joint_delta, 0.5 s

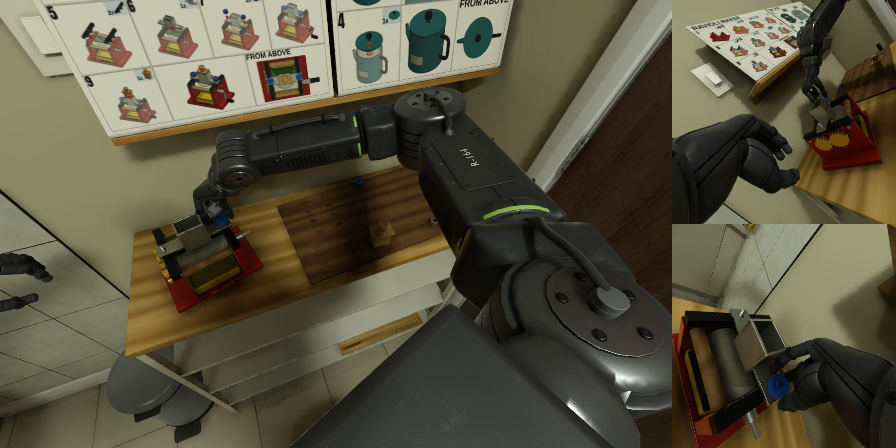R joints 85 39 -98 96 61 -49 39, 590 -106 140, 1 -2 -100, 88 47 0, 9, tips -2 25 105, 28 55 106, 5 38 58, -9 35 52, -18 34 48. L joints 76 62 -87 95 134 -30 -59, 568 184 199, 23 -39 -89, -45 77 -45, 20, tips 12 -23 104, 18 -56 105, 3 -55 105, -10 -56 102, -23 -58 92. Torso joints 739. Base. Head -38 50. Camera 115 -47 605, 51 -40 -76, -62 -79 0

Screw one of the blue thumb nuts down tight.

R500500500500500500500491t511510499i493490497m500500499r500500500l500500500 L500500500500500500500501t500500500i500500500m500500500r500499500l500499500 B500500500 E500500
